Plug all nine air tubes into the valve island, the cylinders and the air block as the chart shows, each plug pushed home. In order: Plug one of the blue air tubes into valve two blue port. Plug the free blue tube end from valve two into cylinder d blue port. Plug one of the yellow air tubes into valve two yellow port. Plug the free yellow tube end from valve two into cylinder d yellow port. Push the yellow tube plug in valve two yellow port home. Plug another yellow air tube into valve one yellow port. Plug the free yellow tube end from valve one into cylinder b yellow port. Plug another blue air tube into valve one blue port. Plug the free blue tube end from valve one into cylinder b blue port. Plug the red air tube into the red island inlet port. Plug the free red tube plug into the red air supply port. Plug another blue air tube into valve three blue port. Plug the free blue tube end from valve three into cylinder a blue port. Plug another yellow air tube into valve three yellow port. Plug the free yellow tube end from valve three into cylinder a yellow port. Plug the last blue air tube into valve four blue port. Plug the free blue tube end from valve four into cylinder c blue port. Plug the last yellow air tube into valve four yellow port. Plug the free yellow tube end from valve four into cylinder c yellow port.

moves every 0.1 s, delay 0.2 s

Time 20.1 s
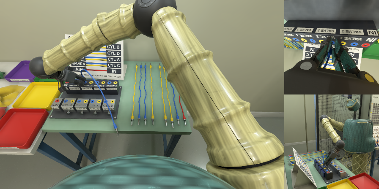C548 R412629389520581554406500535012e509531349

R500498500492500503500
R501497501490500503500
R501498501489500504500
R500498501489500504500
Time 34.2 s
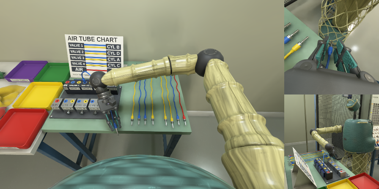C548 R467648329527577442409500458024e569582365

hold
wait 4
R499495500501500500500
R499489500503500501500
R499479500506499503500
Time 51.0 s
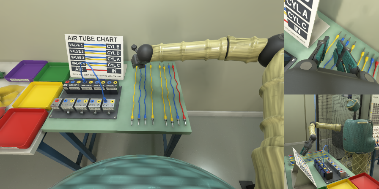C548 R491627428477571567595501532024e616559350

R499519531507512500500
R498520532507511500500
R498520532506510500500e477524510
R499519528505509500500
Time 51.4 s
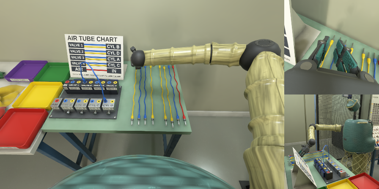C548 R490635441490563577599500513024e606567355

R500517523504507500500
R500512515503505500500
R499507509502503500500
hold
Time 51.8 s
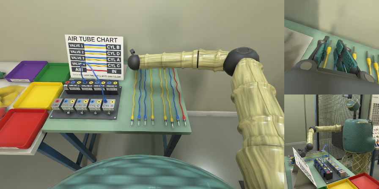C548 R490644453499559581600500501024e597577359

R500500501501501500500
hold
hold
hold
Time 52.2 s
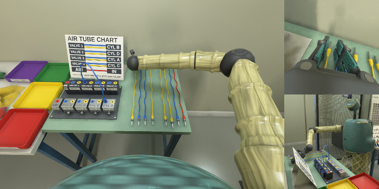C548 R490645454501557582600500498024e595579360

R499500500
R499502501
R500503502
R500504502
R500503502
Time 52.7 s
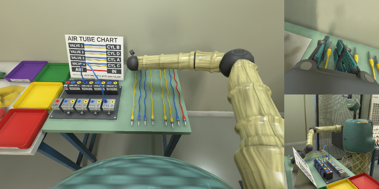C548 R490645455501557582600500498024e594579360

R499503502
R499504502
R500505502
R501505501
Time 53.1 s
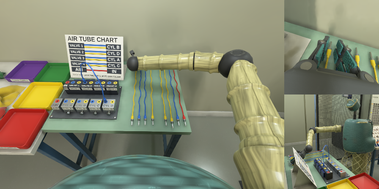C548 R490647456501557582600500498024e594580360

R500505500499500500500
R500505500
R499504500
R500504500
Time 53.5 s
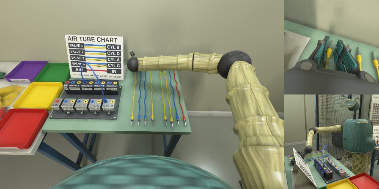C548 R490649456501558582600500498024e593581360

R500500500
hold
hold
hold
hold
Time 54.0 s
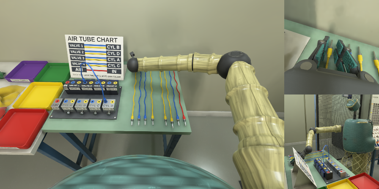C548 R490650456501558582600500498024e593581360

hold
R500500500500500500475
hold
hold
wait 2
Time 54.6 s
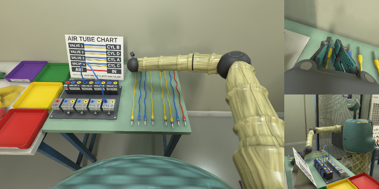C548 R490650456501558582600500498012e593581360

hold
R499495499499500500500
R499490499498500500500
R499480498496500500500
R498471497493500500500
R496464495489501500500
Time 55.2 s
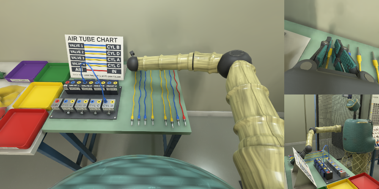C548 R489648456501559581600500498012e593580360

R495463491486502500500
R493465488485504501500
R492468486485506501500
R492471485486507501500
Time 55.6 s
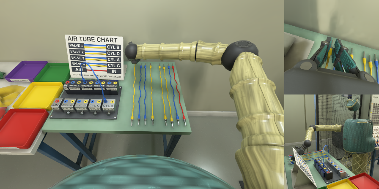C548 R488634454502570571600500497012e593569360

R492473485487507501500
R492477484487508501500
R492480484487508502500e485494503
R491483485487508502500
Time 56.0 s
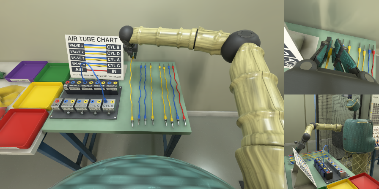C548 R485621447507583555599500487012e588561361

R491487485487508502500
R491488485487509503500
R491490485487509504500
R490491485488509504500
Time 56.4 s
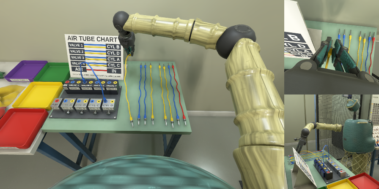C548 R482613441509592537597500476012e582558362

R489492485489509504500
R487494485489509504500
R486494486489509505500
R487495486489510505500
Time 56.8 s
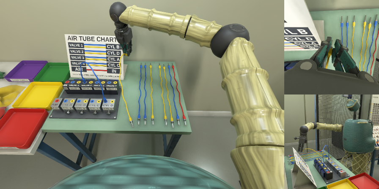C548 R477609434507598519593500463012e577557363

R487496485490510505500
R486496484490510506500
R485496483490510506500
R485497483491510506500
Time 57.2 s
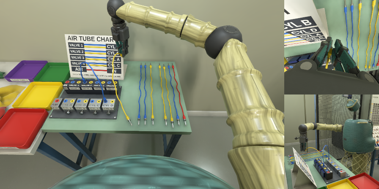C548 R471606428502600503586500449012e573559364

R484498483491510507500e498514502
R484498483491510508500
R484501484492510508500
R484504484492510507500
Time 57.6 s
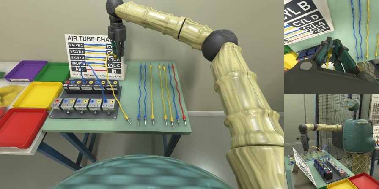C548 R465605420491599489577500437012e572564364

R482506485492510508500
R481510484492511509500
R481513483493511509500
R480514483494510509500
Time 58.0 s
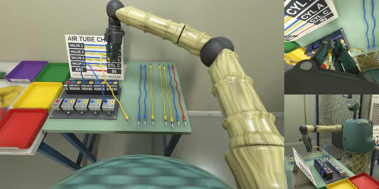C548 R457607413478596480567500425012e573570365

R478515483494510509500
R477517484494510508500e503527498
R476517485495509508500
R473516487497507507500
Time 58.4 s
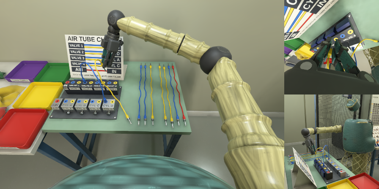C548 R448613406462590476554500416012e575580364

R470514487498505505500
R470513488498504504500
R474512491499503503500
R483508495500502502500
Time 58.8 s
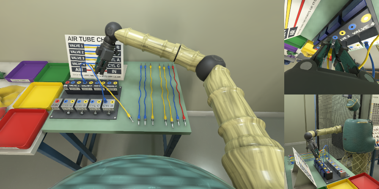C548 R437620400452584476544500410012e572589364

R490504497500502501500
R495502498
hold
hold
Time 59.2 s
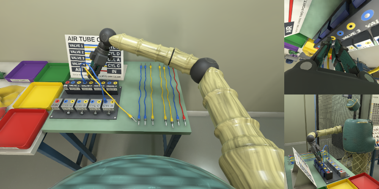C548 R428624397448582477541500409012e568591364

hold
hold
hold
hold
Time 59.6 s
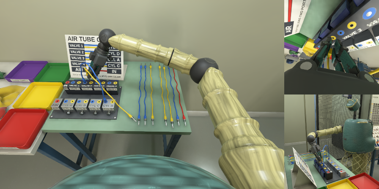C548 R428624397448582477541500409012e568592364

hold
hold
hold
hold
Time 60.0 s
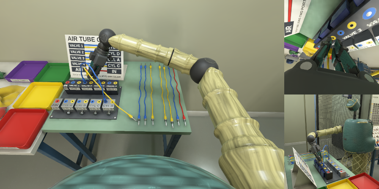C548 R428624397448582477541500409012e568592364

hold
hold
R500500499499500501500
R501502499499500502500
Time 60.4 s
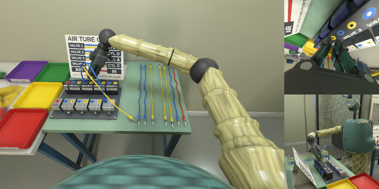C548 R428624397448582477541500409012e568592364

R501504499e503510498
R501505498499500501500
R500506498
R500505499
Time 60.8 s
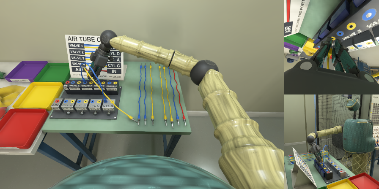C548 R428626397446581476541500409012e569594364

R500505500
R500506500
R500507499
R499498499
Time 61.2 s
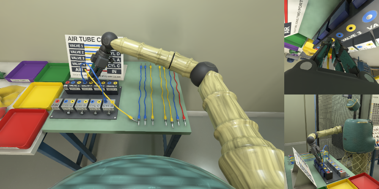C548 R428627397446580476541500409012e569596363

hold
hold
R500501499
R500501500500500501500
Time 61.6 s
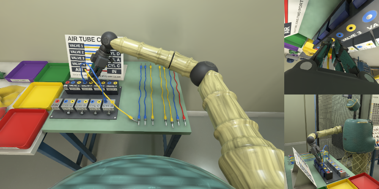C548 R428627397446581476541500409012e569595364

hold
R500500500
R501500501
R501500502500500499500
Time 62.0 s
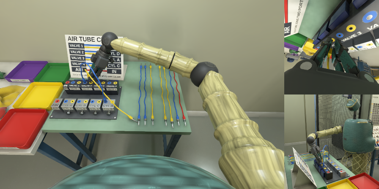C548 R428627397445580476541500409012e569596363

R501501502
R500502501
R500504501
R501505501
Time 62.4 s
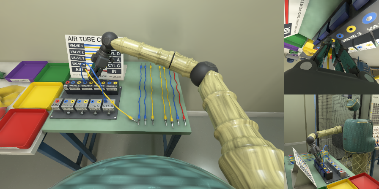C548 R429627397446580475541500409012e569596363

R501505501
R501504501
R501504501
R501504501
